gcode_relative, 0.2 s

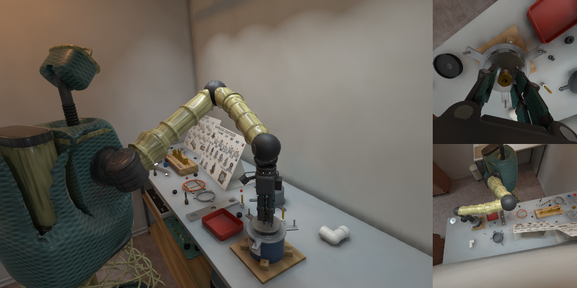R 217 -689 174, 0 0 -100, 98 19 0, 37. Base. Camera -473 -921 667, 82 48 -32, 49 -87 -7

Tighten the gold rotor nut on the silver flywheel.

G91 G1 X-0.9 Y0.2 Z0.1 A0.1 B-0.1 C22.0 S36.6
